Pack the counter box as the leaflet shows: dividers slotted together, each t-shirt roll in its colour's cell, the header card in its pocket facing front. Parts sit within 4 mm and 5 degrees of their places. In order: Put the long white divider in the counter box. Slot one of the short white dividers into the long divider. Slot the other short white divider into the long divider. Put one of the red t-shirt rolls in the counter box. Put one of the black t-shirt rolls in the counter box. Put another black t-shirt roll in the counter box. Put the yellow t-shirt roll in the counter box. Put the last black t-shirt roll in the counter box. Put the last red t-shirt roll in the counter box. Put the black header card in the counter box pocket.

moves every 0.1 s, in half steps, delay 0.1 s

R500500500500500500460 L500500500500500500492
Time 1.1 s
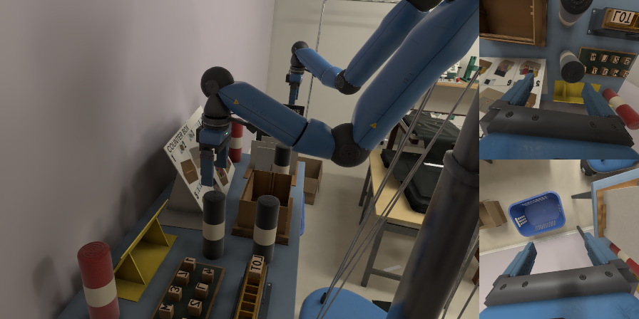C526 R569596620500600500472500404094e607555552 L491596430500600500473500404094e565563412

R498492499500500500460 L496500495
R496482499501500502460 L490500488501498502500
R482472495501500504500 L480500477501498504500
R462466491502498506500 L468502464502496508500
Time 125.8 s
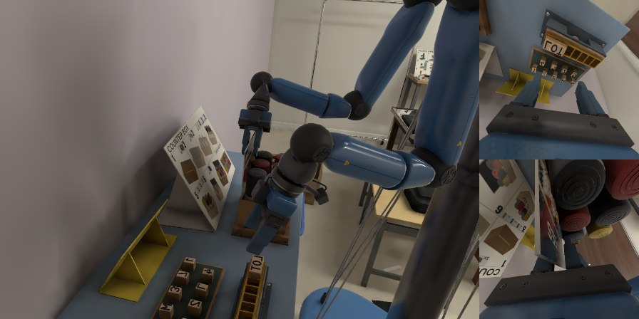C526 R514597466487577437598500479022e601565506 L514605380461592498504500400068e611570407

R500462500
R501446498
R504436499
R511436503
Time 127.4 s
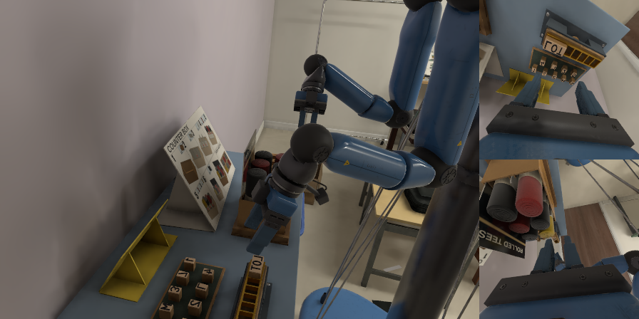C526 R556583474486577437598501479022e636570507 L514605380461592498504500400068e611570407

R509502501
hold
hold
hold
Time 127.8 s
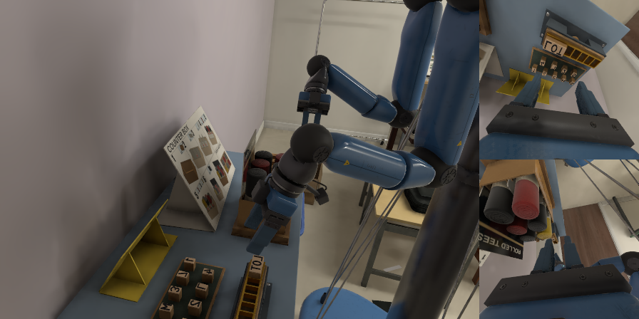C526 R558583474486577437598500479022e639570507 L514605380461592498504500400068e611570407

hold
hold
hold
hold
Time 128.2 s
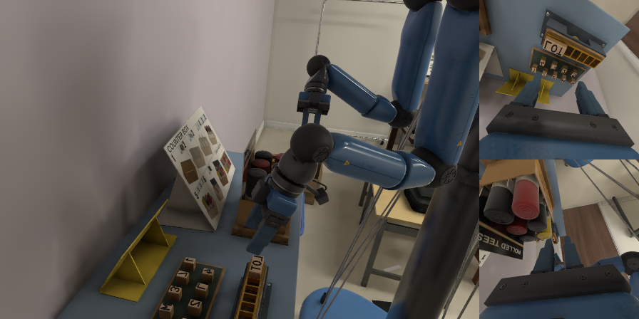C526 R558583474487577437598500479022e639570507 L514605380461592498504500400068e611570407

hold
hold
hold
hold
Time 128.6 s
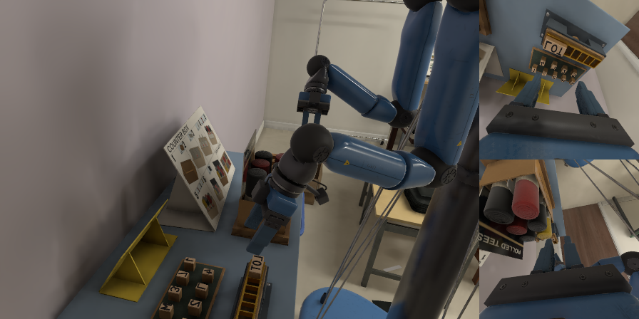C526 R558583474487577437598500479022e639570507 L514605380461592498504500400068e611570407

done
